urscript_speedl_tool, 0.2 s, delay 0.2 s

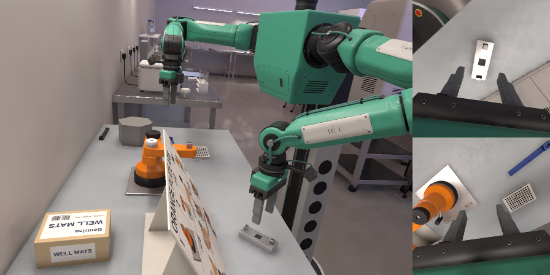R -116 261 1101, 0 100 -1, 29 1 96, 54. L 188 424 647, 0 100 1, -63 0 -78, 60. Base. Camera 515, 3 34 94, 100 -9 0

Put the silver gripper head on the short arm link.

speedl(in_tool([0.073, 0.142, 0.056, 0.03, 0.01, 0.58]), a=5) # right
rq_move(142) # right
speedl(in_tool([0.000, 0.004, 0.092, -0.04, 0.00, 0.00]), a=5) # left
rq_move(123) # left
set_base([0.000, 0.000, 0.00])
